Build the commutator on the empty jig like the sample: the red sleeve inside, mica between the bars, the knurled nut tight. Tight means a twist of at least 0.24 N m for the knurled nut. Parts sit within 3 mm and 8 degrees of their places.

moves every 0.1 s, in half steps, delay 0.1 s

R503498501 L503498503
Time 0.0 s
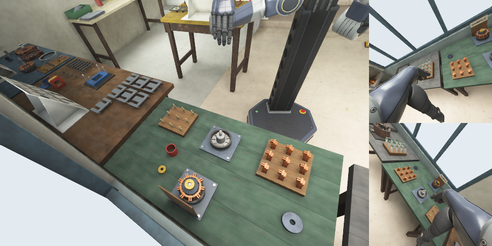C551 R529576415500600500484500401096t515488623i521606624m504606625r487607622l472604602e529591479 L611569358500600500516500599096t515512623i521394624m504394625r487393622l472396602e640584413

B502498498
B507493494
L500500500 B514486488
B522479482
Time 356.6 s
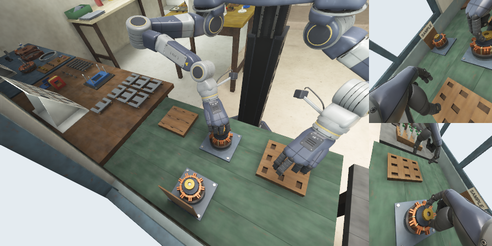C551 R513636347500600500528500404009t503530624i527563625m506544570r490541563l478540557e446562419 L559631307500600500584500554064t515493624i523414625m506414625r490460566l479461560e649610345

Rt512506498i492493497
Rt512508498i493492498
Rt510509498i495491498
Rt505499500i496500500
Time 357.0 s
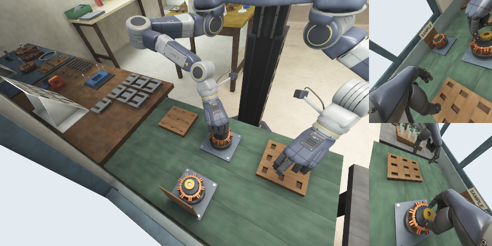C551 R513636347500600500528500404015t513525624i517567626m506544570r490541563l478540557e446562419 L559631307500600500584500554064t515493624i523414625m506414625r490460566l479461560e649610345

Rt503497500i498503500
Rt502495500i499504500
Rt498496500i502503500
Rt490499500i509501500
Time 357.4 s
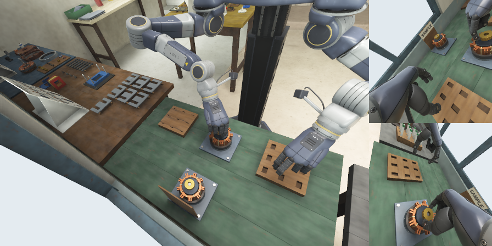C551 R513636347500600500528500404021t517522624i515571626m506545570r490541563l478540557e446562419 L559631307500600500584500554064t515493624i523414625m506414625r490460566l479461560e649610345

Rt483504500i516496500
Rt482508500i517492500
Rt489509499i510491499
Rt499510499i501491498
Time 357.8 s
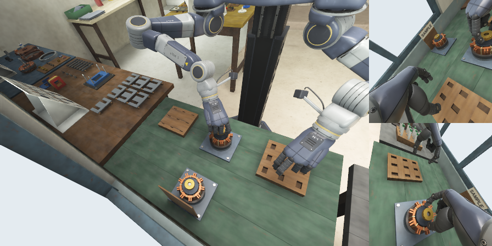C551 R513636347500600500528500404015t498525625i533566626m506545570r490541563l478540557e446562419 L559631307500600500584500554064t515493624i523414625m506414625r490460566l479461560e649610345

Rt506511500i494490498
Rt508510500i493490498
Rt508506500i494493498
R499500503t509505500
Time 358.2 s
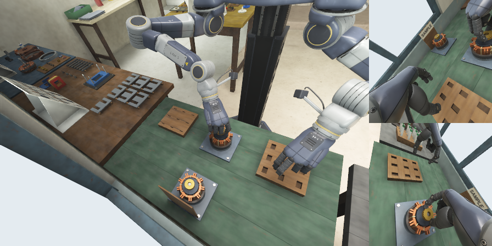C551 R514636347500600500528500404005t499532624i531560625m506545570r490541563l478540557e446562419 L560631307500600500584500554064t515493624i523414625m506414625r490460566l479461560e649610345

Rt511504499i494494497
Rt511504499i492494498
Rt512505498i491494497
Rt512506498i491493497
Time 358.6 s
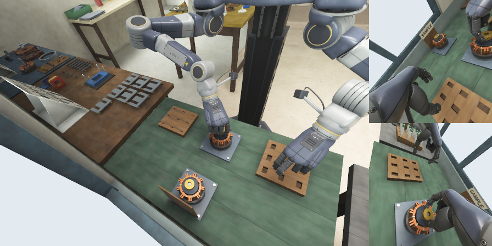C551 R513636347500600500528500404011t504528624i526564626m506544570r490541563l478540557e446562419 L559631307500600500584500554064t515493624i523414625m506414625r490460566l479461560e649610345

Rt512508497i493492497
Rt510509498i494491498
Rt508509498
Rt503498500i498501500
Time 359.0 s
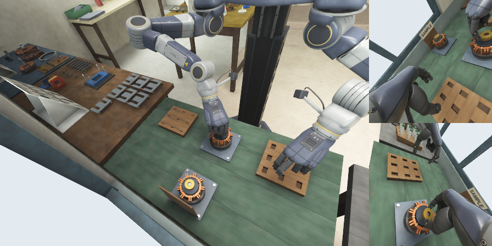C551 R513636347500600500528500404015t515526624i516567626m506544570r490541563l478540557e446562419 L559631307500600500584500554064t515493624i523414625m506414625r490460566l479461560e649610345

Rt501494500i499504500
Rt499494500
R501500502t493497500i506502500
Rt485502500i513498500
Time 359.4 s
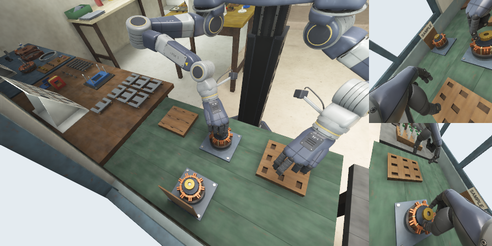C551 R513636347500600500528500404022t516521624i514571626m506544570r490541563l478540557e446562419 L559631307500600500584500554064t515493624i523414625m506414625r490460566l479461560e649610345

Rt482507500i518493500
Rt486510500i513491500
Rt495510500i505491499
Rt504511499i497490498
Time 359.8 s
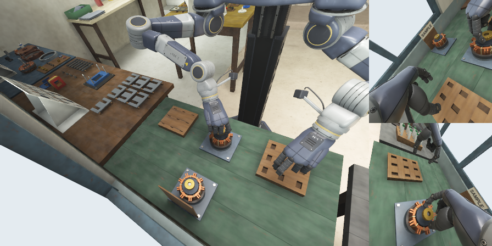C551 R513636347500600500528500404011t496527625i533564626m506544570r490541563l478540557e446562419 L559631307500600500584500554064t515493624i523414625m506414625r490460566l479461560e649610345

Rt508511499i493490497
Rt509505500i494492498
Ri494493498
Rt509504500i494494498
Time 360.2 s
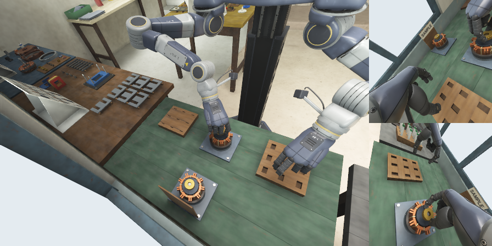C551 R513636347500600500528500404005t499532624i531560625m506544570r490541563l478540557e446562419 L559631307500600500584500554064t515493624i523414625m506414625r490460566l479461560e649610345

Rt510504499i493494497
Rt511505498i493494497
Rt512505498i493494497
Rt512507498i493493497
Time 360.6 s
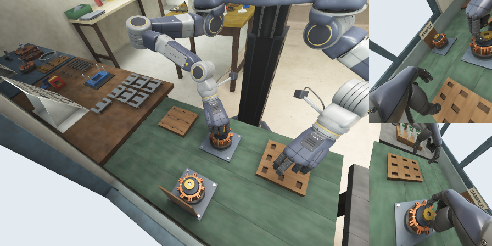C551 R513637347500600500528500404011t504528624i525565626m506544570r490541563l478540557e446562419 L559631307500600500584500554064t515493624i523414625m506414625r490460566l479461560e649610345

Rt511508498i493492497
Rt510509498
Rt504499500i496500500
Rt502496500i499503500
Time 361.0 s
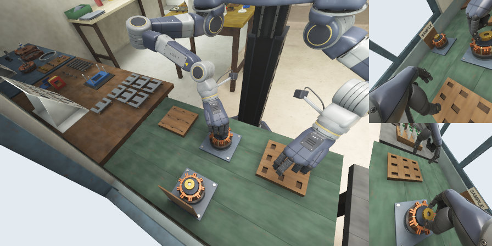C551 R513637347500600500528500404016t514525624i517567625m506544570r490541563l478540557e446562419 L559631307500600500584500554064t515493624i523414625m506414625r490460566l479461560e649610345

Rt500495500i500504500
Rt496497500i504503500
Rt490501500i510499500
Rt485506500i515494500
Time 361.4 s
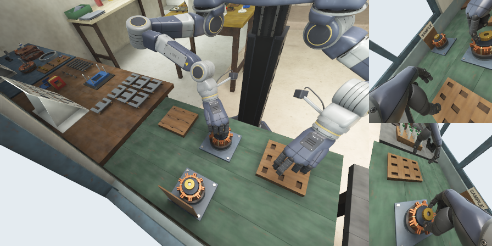C551 R513636347500600500528500404022t512521625i519571626m506544570r490541563l478540557e446562419 L559631307500600500584500554064t515493624i523414625m506414625r490460566l479461560e649610345

Rt485509500i513492500
Rt492509499i506492499
Rt501509500i499491499
Rt508510499i495490498
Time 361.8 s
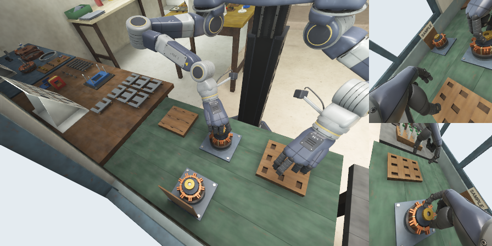C551 R513636347500600500528500404008t496530624i533562625m506544570r490541563l478540557e446562419 L559631307500600500584500554064t515493624i523414625m506414625r490460566l479461560e649610345

Rt508509499i494490498
Rt508505500i494493498
hold
Rt508505500
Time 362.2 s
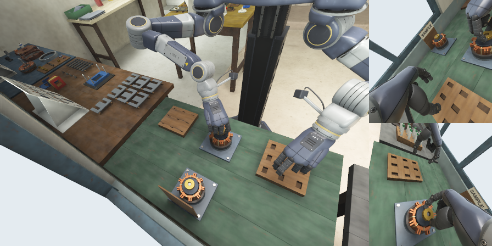C551 R513636347500600500528500404006t499532624i531561626m506544570r490541563l478540557e446562419 L559631307500600500584500554064t515493624i523414625m506414625r490460566l479461560e649610345

Rt508506500
Rt508506499i496493497
Rt508506499i495493497
Rt508506499
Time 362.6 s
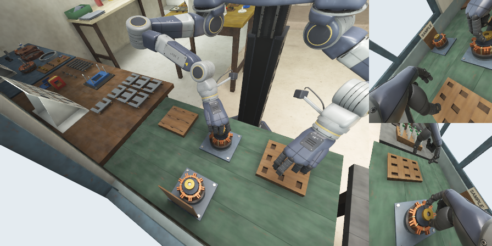C551 R513636347500600500528500404007t501531624i530562625m506544570r490541563l478540557e446562419 L559631307500600500584500554064t515493624i523414625m506414625r490460566l479461560e649610345

hold
Ri496492498
Rt503505499i498494498
Rt498500500i501500499
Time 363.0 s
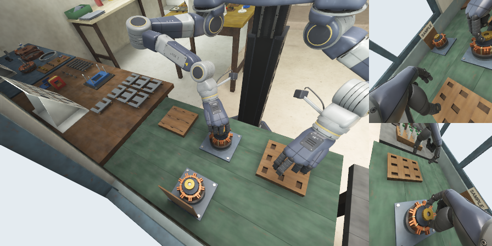C551 R513636347500600500528500404009t503529624i528563626m506544570r490541563l478540557e446562419 L559631307500600500584500554064t515493624i523414625m506414625r490460566l479461560e649610345

Rt496496500i503503500
Rt499495500i501504500
Rt505494500i496505500
Rt511494500i490505500
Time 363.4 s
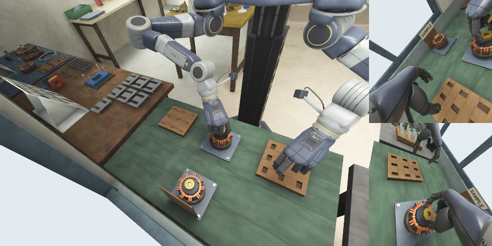C551 R513636347500600500528500404015t500525624i530567625m506544570r490541563l478540557e446562419 L559631307500600500584500554064t515493624i523414625m506414625r490460566l479461560e649610345

Rt513495500i488504500
Rt499501500i501500500
Rt501501500i498501500m500499502r500499501l500500501
Rt504500500i496502500m500499504r500499503l501499502
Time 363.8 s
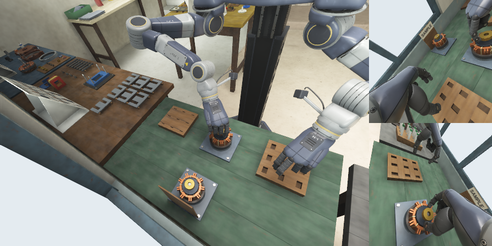C551 R513636347500600500528500404021t509522624i522571625m506544570r490541563l478540557e446562419 L559631307500600500584500554064t515493624i523414625m506414625r490460566l479461560e649610345

Ri494502500l501499502
Rt504506500i496498500
Rt501505500i498496500r500500501
Rt500505500i499495500
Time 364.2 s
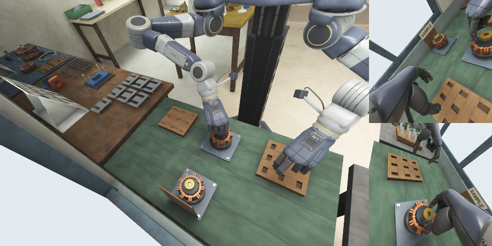C551 R513636347500600500528500404018t515524624i516571625m506543574r490540566l479539559e446562419 L559631307500600500584500554064t515493624i523414625m506414625r490460566l479461560e649610345

Rt500499500i500495500
R501500502t500503499i500497499
Rt501507498i501494498m500500499r500500498l500500499
Rt501511498i501492498m500500497r500500497l500500497
Rt501510498l501500497
Rm500500497r500500497
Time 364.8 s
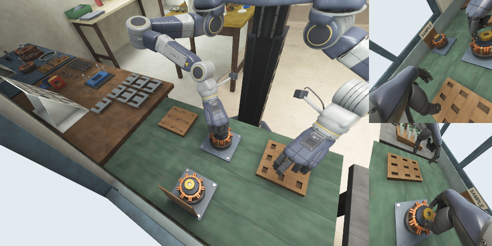C551 R513637347500600500528500404016t515525624i515568625m506544573r490540564l479539558e446562419 L559631307500600500584500554064t515493624i523414625m506414625r490460566l479461560e649610345

Rm500500497r500500497l501501498
Rm500500497l500500498
Rm500500497r500500497l500500498
Rm500500497l500500498
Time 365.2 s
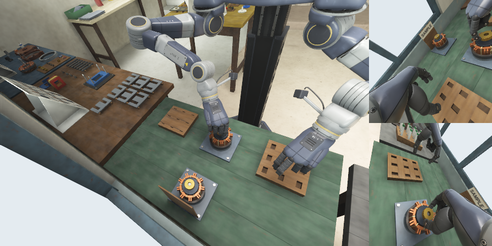C551 R513637347500600500528500404015t515526624i515568625m507544569r490540561l479540555e446562419 L559631307500600500584500554064t515493624i523414625m506414625r490460566l479461560e649610345

hold
Rm500500497r500501498l500501498
hold
hold
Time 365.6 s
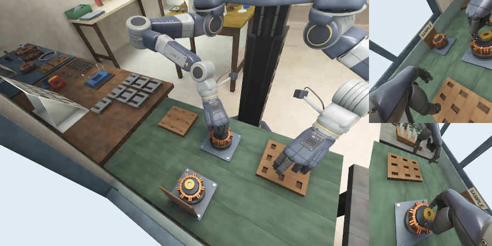C551 R513637347500600500528500404015t515526624i515568625m507544565r490541558l479540552e446562419 L559631307500600500584500554064t515493624i523414625m506414625r490460566l479461560e649610345

Rm500501498r500501498l500501499
hold
hold
Rr499502499
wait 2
Rt500504499i500496499m500500501r500499501l500500501
Rt500496500i500504500m500500502r501498502l500499502
Rt498496500i502505500m500500503r501499503
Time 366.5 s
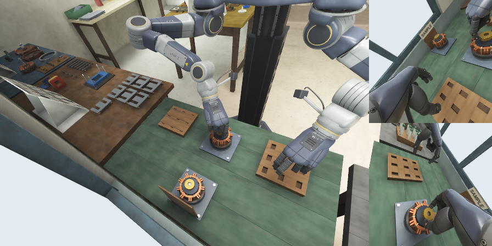C551 R513637347500600500528500404016t514525624i515569625m507545563r490542556l478541551e446562419 L559631307500600500584500554064t515493624i523414625m506414625r490460566l479461560e649610345

Rt492498500i508503500l501499502
Rt485503500i514497500m500500502r500500502
Rt484508500i516492500m500499502l501500502
Rt489509500i510491500r500499501
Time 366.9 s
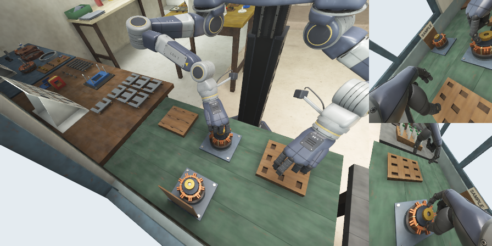C551 R513636347500600500528500404019t503524624i527570625m507545566r491542559l479540554e446562419 L559631307500600500584500554064t515493624i523414625m506414625r490460566l479461560e649610345

Rt498509500i503491499m500500502r500500501
Rt506510500i496490499
Rt508511499i493490498r500500501l500500501
Rt508506500i494494498
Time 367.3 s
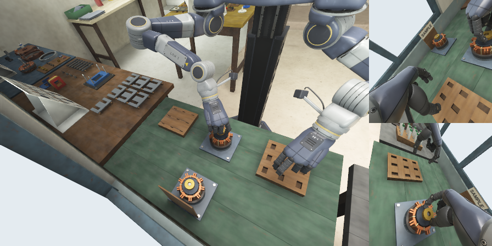C551 R513637347500600500528500404003t498534625i532560625m507544568r491541561l479540555e446562419 L559631307500600500584500554064t515493624i523414625m506414625r490460566l479461560e649610345

Rt509505500
Rt510504500i495495498m500500501
Rt511504499i494495498
Rt512505498i492495497r500500501
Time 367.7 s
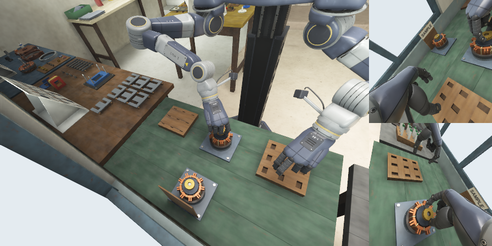C551 R513637347500600500528500404007t501531625i529562625m507544569r491541561l479540556e446562419 L559631307500600500584500554064t515493624i523414625m506414625r490460566l479461560e649610345

Rt513506498i492495498
Rt513507498i492494498
Rt512509498i493492498
hold
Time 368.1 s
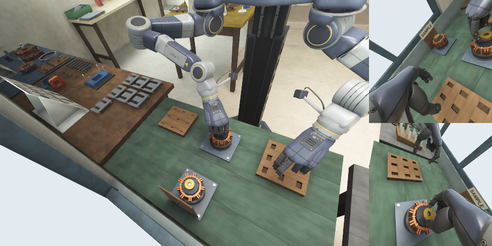C551 R513637347500600500528500404014t511526625i519567626m507544569r491541562l479540556e446562419 L559631307500600500584500554064t515493624i523414625m506414625r490460566l479461560e649610345

Rt504499500i497502500
Rt502496499i498505500
Rt501496499
Rt495497499i504503499
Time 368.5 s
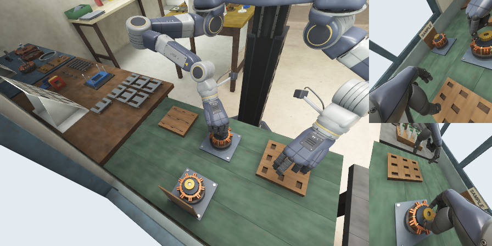C551 R513637347500600500528500404019t516523624i514571626m507544569r491541562l479540556e446562419 L559631307500600500584500554064t515493624i523414625m506414625r490460566l479461560e649610345

Rt487501500i512499500
Rt482506500i518494500
Rt484509500i515492500
Rt493510500i507491499
